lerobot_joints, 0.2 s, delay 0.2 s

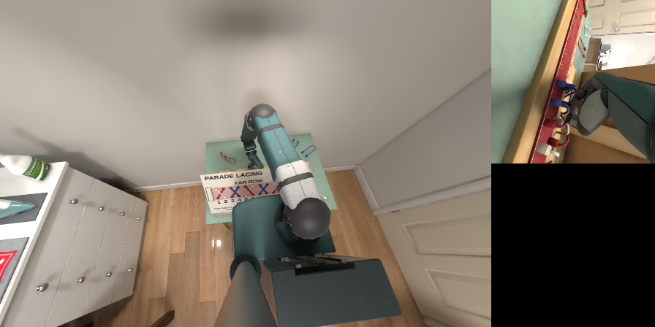R joints -12 82 78 75 122, 374 87 48, -56 41 -72, -58 -82 -1, 0, tips 15 39 105, 19 51 108, 7 45 63. Torso joints 833. Base. Head -6 63. Camera 2 167 965, 45 -4 -89, -10 -100 0
{"j1.pos": -11.8, "j2.pos": 81.7, "j3.pos": 78.2, "j4.pos": 74.8, "j5.pos": 121.6, "grip.pos": 0, "thumb_x.pos": 15.2, "thumb_y.pos": 38.9, "thumb_z.pos": 105.1, "index_x.pos": 19.2, "index_y.pos": 50.9, "index_z.pos": 108.3, "middle_x.pos": 6.8, "middle_y.pos": 45.0, "middle_z.pos": 63.1, "t1.pos": 833.4, "forward.pos": 0.0, "left.pos": 0.0, "turn_left.pos": 0.0, "pan.pos": -5.6, "tilt.pos": 63.1}

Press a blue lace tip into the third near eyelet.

{"j1.pos": -11.7, "j2.pos": 81.9, "j3.pos": 78.3, "j4.pos": 75.0, "j5.pos": 121.4, "grip.pos": 0, "thumb_x.pos": 18.5, "thumb_y.pos": 45.5, "thumb_z.pos": 102.2, "index_x.pos": 21.2, "index_y.pos": 42.8, "index_z.pos": 103.2, "middle_x.pos": 6.8, "middle_y.pos": 45.1, "middle_z.pos": 63.1, "t1.pos": 833.2, "forward.pos": 0.0, "left.pos": 0.0, "turn_left.pos": 0.0, "pan.pos": -5.7, "tilt.pos": 63.1}
